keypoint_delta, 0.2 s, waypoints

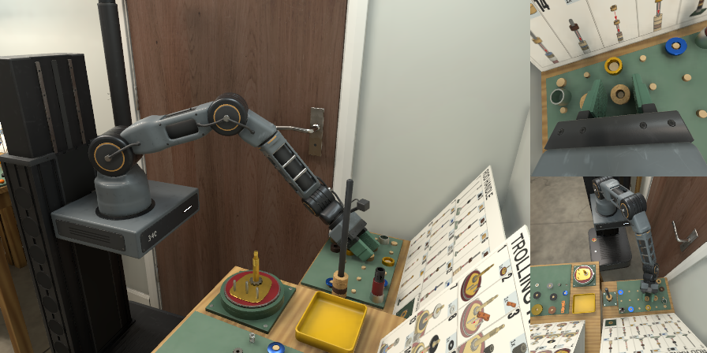R 280 542 850, 69 56 -46, -56 0 -83, 41. Base. Camera 567, 0 37 93, 100 -1 0

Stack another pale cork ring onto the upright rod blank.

R500500500478501467523501533 B500500500
